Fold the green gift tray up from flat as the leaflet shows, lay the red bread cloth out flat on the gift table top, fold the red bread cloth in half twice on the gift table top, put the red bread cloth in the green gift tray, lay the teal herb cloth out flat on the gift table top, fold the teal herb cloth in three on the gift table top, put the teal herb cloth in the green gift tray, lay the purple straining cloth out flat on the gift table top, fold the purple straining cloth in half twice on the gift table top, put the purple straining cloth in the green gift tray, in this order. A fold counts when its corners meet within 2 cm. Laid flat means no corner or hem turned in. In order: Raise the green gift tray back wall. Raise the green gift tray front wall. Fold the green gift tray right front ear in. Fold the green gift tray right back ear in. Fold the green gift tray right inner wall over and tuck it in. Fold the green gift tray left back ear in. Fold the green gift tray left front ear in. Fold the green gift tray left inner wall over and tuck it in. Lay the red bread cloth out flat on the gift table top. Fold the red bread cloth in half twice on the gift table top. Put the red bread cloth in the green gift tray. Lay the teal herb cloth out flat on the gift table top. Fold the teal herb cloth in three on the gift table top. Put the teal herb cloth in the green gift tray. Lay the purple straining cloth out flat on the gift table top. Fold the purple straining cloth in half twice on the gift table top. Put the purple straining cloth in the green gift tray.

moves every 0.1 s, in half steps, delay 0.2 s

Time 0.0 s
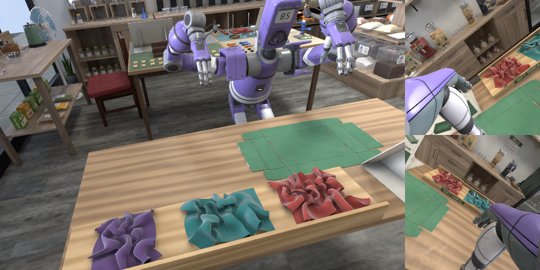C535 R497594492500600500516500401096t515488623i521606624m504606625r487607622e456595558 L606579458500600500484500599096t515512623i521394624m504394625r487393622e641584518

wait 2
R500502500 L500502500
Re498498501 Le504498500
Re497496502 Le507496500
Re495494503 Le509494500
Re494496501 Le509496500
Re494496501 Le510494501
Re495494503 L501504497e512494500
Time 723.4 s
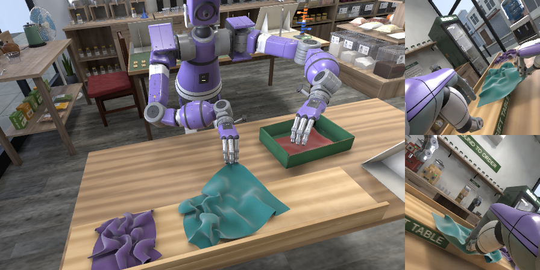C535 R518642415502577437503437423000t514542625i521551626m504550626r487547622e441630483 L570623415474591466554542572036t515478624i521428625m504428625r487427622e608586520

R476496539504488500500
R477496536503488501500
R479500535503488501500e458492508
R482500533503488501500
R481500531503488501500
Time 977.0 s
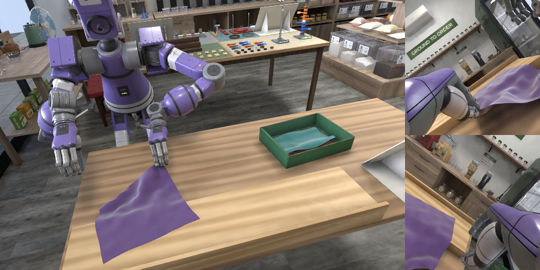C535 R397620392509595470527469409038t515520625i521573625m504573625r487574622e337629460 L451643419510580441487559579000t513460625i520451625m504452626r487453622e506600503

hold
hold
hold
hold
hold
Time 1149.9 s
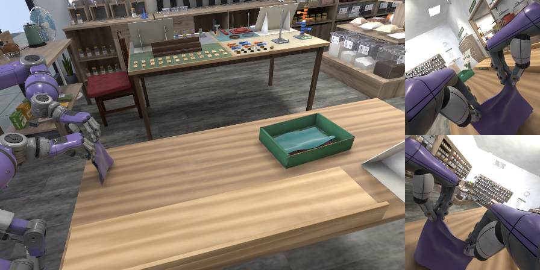C535 R392629419532590529577457548001t516533625i521548625m504549626r487547622e354587317 L387629442542590487410543510001t516466624i521450625m504451626r487453622e310579516

R519448505496500505500t500514496 L519448505501500506500
R521452504497500506500 L518450503501500506500
R520452502497500506500 L518452503502500508500i500506498
R515454503496500505500 L516454504501500506500
R511472503 L509470504500500504500
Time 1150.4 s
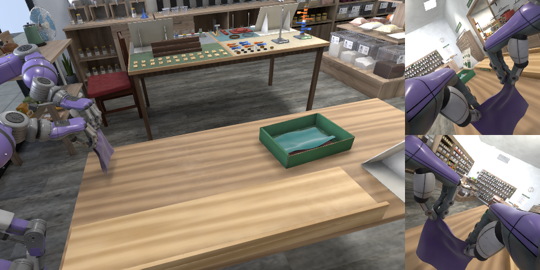C535 R398614420526593526579464549001t516533625i521548625m504549626r487547622e356576319 L392614443536593488408537511001t516466624i521450625m504451626r487453622e311568515

hold
R500500500
hold
L500500500
hold
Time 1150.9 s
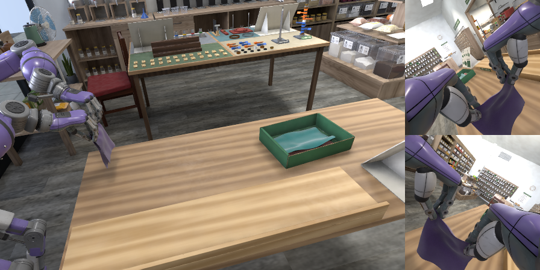C535 R399610420525594525580466550001t516533625i521548625m504549626r487547622e356572321 L394609444533594489407534511001t516466624i522450626m504451626r487453622e311563514

hold
R499500498
hold
hold
hold
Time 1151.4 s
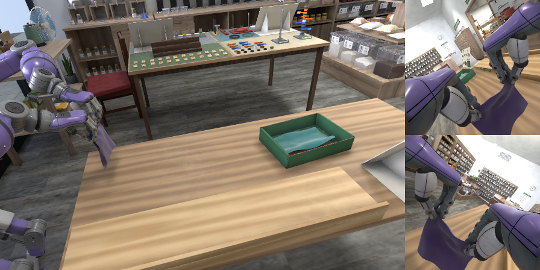C535 R399610420525594525580466550001t516533625i521548625m504549626r487547622e356572321 L394609444533594489407534511001t516466624i522450626m504451626r487453622e311563513

hold
hold
hold
hold
hold
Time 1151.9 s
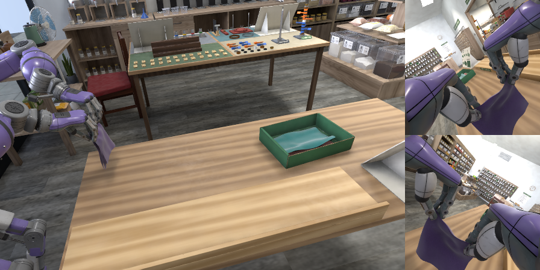C535 R399609420525594525580466550001t516533625i521549625m504549626r487547622e356572321 L394609444533594489407534511001t516466624i522450626m504451626r487453622e311563513

hold
hold
hold
hold
hold
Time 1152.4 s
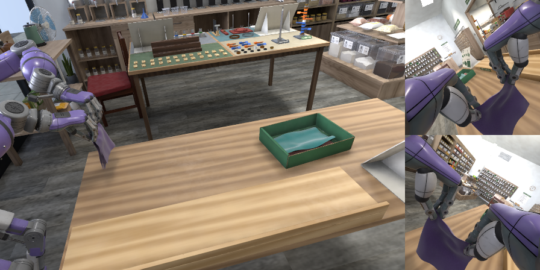C535 R399609420525594525580466550001t516533625i521549625m504549626r487547622e356572321 L394609444533594489407534511001t516466624i522450626m504451626r487453622e311563513

hold
hold
hold
hold
hold
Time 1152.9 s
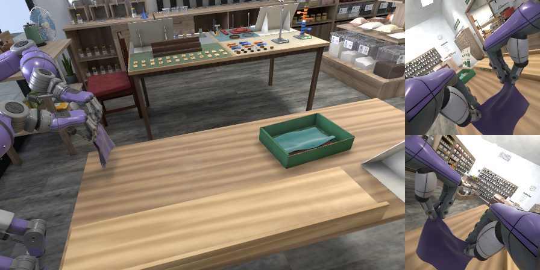C535 R399609420525594525580466550001t516533625i521549625m504549626r487547622e356572321 L394609444533594489407534511001t516466624i522450626m504451626r487453622e311563513

B500501500
B500505500
B500510500
B500516500
B500521500
B500526500
B500530500
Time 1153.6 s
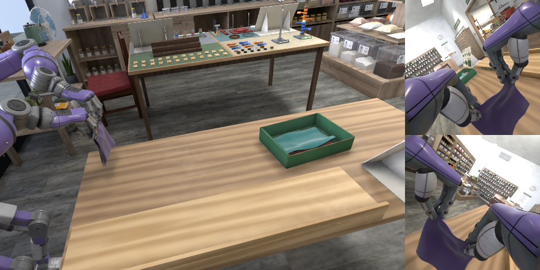C535 R398609424525594525580466550001t516533625i521549625m504549626r487547622e355572324 L393609447533594489407534511001t516466624i522450626m504451626r487453622e310563517

B500534501
B500535501
B500536500
B500536500
B500535500
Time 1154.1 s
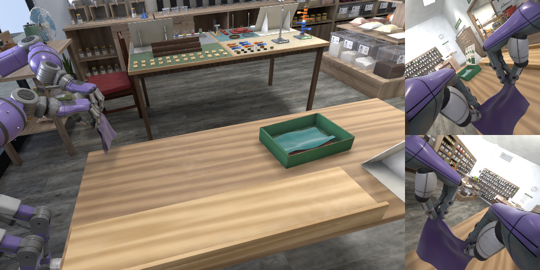C535 R395609440525594525579466550001t516533625i521549625m504549626r487547622e352572341 L389609464533594489407534511001t516466624i522450626m504451626r487453622e307563533

B500533500
B500530500
B500526500
B500522500
B500517500
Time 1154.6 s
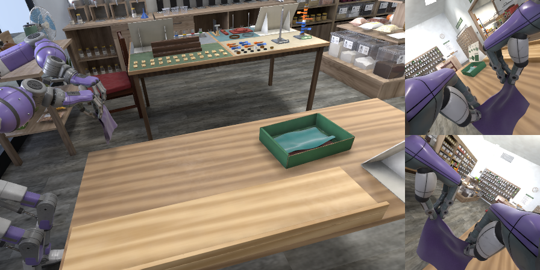C535 R390609460525594525579466550001t516533625i521549625m504549626r487547622e348572358 L385609483533594489407534511001t516466624i522450626m504451626r487453622e303563551

B500512501
hold
B500502499
B500502497
B500504494
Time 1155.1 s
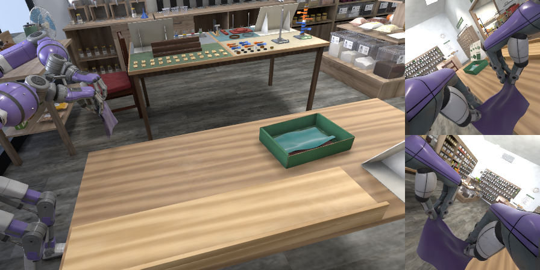C535 R389609466525594525579466550001t516533625i521549625m504549626r487547622e346572367 L383609490533594489407534511001t516466624i522450626m504451626r487453622e301563559

B500506492
B500509490
B500511488
B500512485
B500514482
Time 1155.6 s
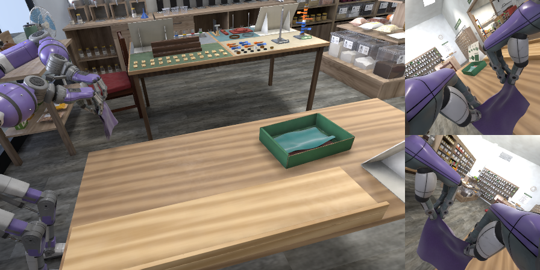C535 R389609465525594524581466548001t516533625i521549625m504549626r487547622e344572367 L384609489533594488407534513001t516466624i522450626m504451626r487453622e303563560

B500516480
B501518477
B501520475
B501522473
B500523471
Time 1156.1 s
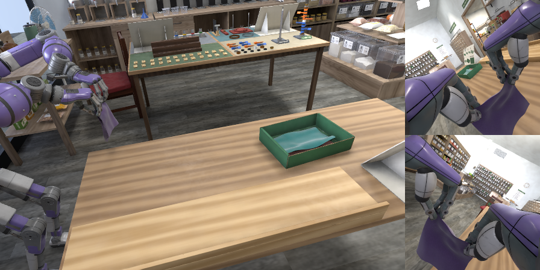C535 R388609463527594522584466542001t516533625i521549625m504549626r487547622e336572368 L385609487532594486408534520001t516466624i522450626m504451626r487453622e309563564

B500525468
B501527467
B501529465
B501530463
B501531461
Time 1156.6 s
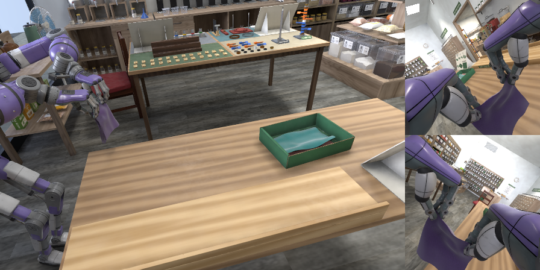C535 R387609460530594519588466532001t516533625i521549625m504549626r487547622e325572371 L387609484530594482411534530001t516466624i522450626m504451626r487453622e320563569

B501531460
B501533459
B502535456
B502536455
B502537453
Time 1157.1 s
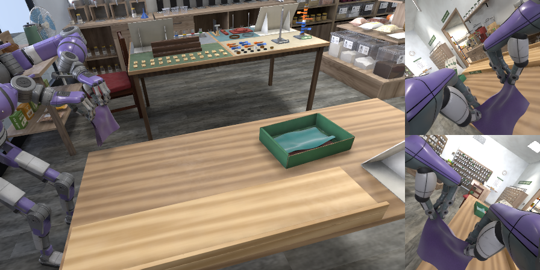C535 R385609456532594514592466518001t516534625i521549625m504549627r487547622e311572377 L388609480527594478417534543001t516466624i522450626m504451626r487453622e334563574

B501538453
B501538453
B502539451
B502539451
B502541449
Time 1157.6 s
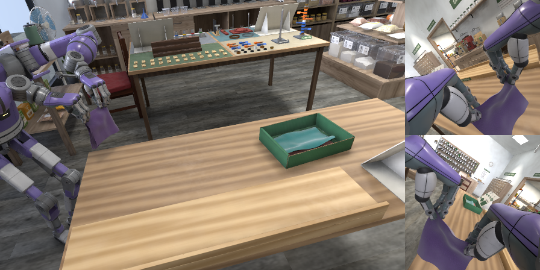C535 R382609452534594508594466502001t515534625i521549625m504549627r487547622e295572387 L389609475522594474425534557001t516466624i522450626m504451626r487453622e353563577

B502541449
B502541449
B502541449
B502541449
B502541449
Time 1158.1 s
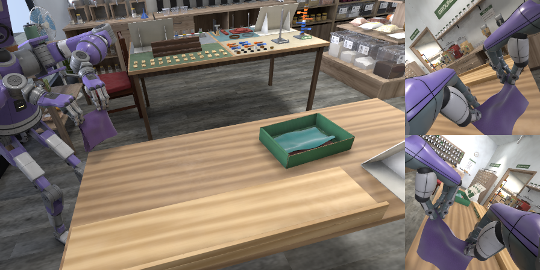C535 R378609448535594502593466484001t515534625i521549625m504549627r487547622e281572401 L390609469517594470438534571001t517466624i522450626m504451626r487453622e373563576

B502540449
B502541448
B502541449
B502541449
B501540450
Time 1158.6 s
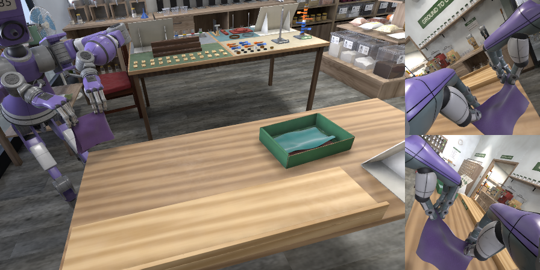C535 R374609445535594496588466468001t515534625i521549625m504549627r487547622e269572417 L389609464511594467451534580001t517466624i522450626m504451626r487453622e392563572

B501540450
B502538452
B502538453
B502537454
B501536454
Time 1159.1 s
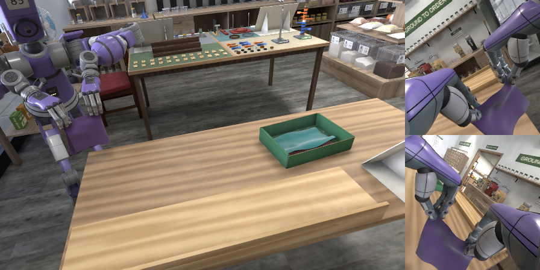C535 R368609443533594489580466451001t515534625i521549625m504549627r487547622e260572435 L387609458505594466468534588001t517466624i522450626m504451626r487453622e411563564

B501535456
B501533459
B502533459
B501531461
B501530463
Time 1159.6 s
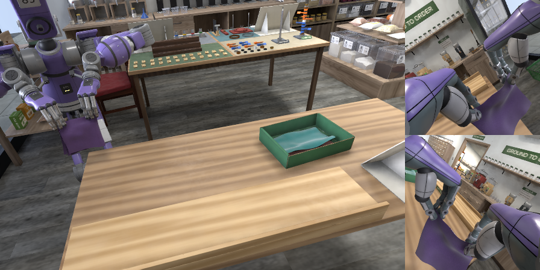C535 R363609442531594483571466439001t515534625i521549625m504549627r487547622e256572452 L384609454499594465483534593001t517466624i522450626m504451626r487453622e425563554

B501529464
B501527467
B501525469
B501523471
B500521473
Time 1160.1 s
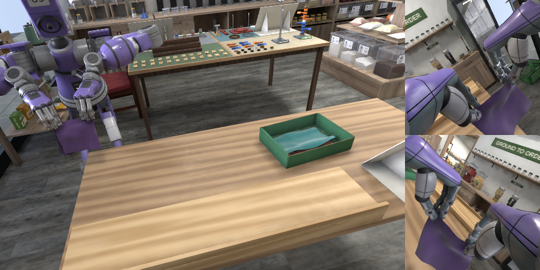C535 R359609442528594479562466430001t515534625i521549625m504549627r487547622e254572467 L382609451494594466496534594000t517466624i522450626m504451626r487453622e436563544

B500520474
B500518477
B500517479
B500515482
B501513484
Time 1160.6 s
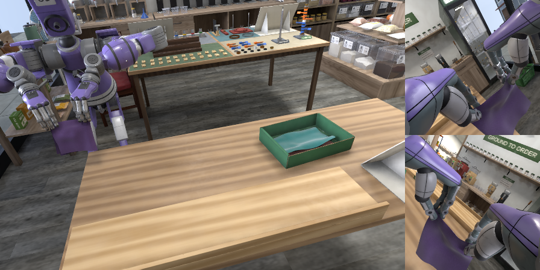C535 R356609442526594477555466424001t515534625i521549625m504549627r487547622e254572478 L380609449491594467505534594000t517466624i522450626m504451626r487453622e443563536

B501510487
B500508490
B500506492
B500505494
hold
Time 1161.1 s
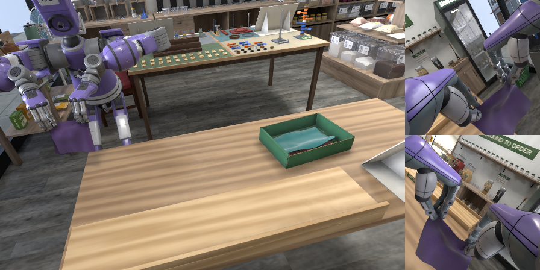C535 R355610442525594476551466421001t515534625i521549625m504549627r487547622e255572483 L379609448489594467509534594000t517466624i522450626m504451626r487453622e447563532

hold
B500501500
B500503500
B501506500
B501507500
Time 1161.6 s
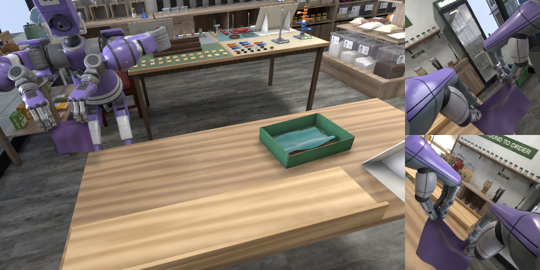C535 R355610442525594475551466421001t515534625i521549625m504549627r487547622e255572484 L378609448489594467510534594000t517466624i522450626m504451626r487453622e447563531

B502509500
B502510501
B502512501
B502514501
B503515501
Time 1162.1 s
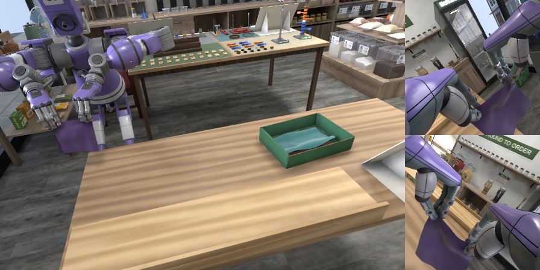C535 R360610442525594475551466421001t515534625i521549625m504549627r487547622e259572485 L383609448489594467510534594000t517466624i522450626m504451626r487453622e451563531

B504517501
B504518501
B504520501
B504522501
B504524502
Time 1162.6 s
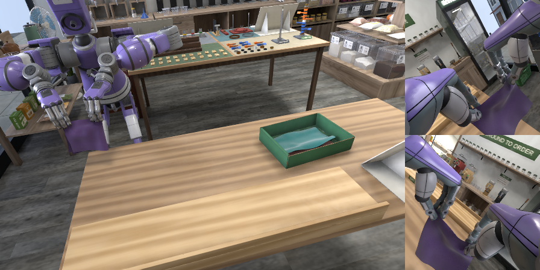C535 R368610442525594475551466421001t515534625i521549625m504549627r487547622e268572485 L392609448489594467510534594000t517466624i522450626m504451626r487453622e460563532

B504524502
B505526502
B505527502
B505529502
B506530502
